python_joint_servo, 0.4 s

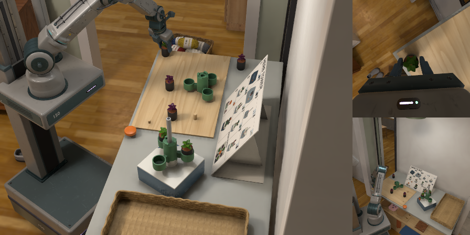R joints -50 48 30 99 -38 27 13, 232 563 53, 1 26 -97, 100 -4 0, 45. Torso joints 504. Camera 1448 -886 1399, -45 56 -69, 80 60 -3
arm.servo_j([-0.876, 0.833, 0.518, 1.726, -0.659, 0.478, 0.224])
arm.gripper.move(0.045)
torso.move(0.504)

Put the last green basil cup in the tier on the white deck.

arm.servo_j([-0.855, 0.825, 0.549, 1.726, -0.675, 0.501, 0.234])
arm.gripper.move(0.033)
